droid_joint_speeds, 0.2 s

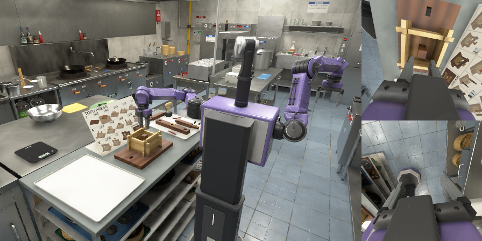R joints 153 -7 -29 77 49 -100 4, 528 -363 378, 0 0 -100, 0 -100 0, 94. L joints 84 32 -96 128 132 -125 63, -2 565 188, -1 1 -100, 1 100 1, 40. Torso joints 758. Base. Camera -963 -268 805, 78 46 -42, 52 -86 2

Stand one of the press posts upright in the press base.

[0.00, 0.00, 0.00, 0.01, 0.00, 0.01, -0.01, 0.00, 0.00, 0.00, 0.01, 0.00, -0.01, 0.02, -0.01, 0.57, 0.003, 0.000, 0.000, 0.00]
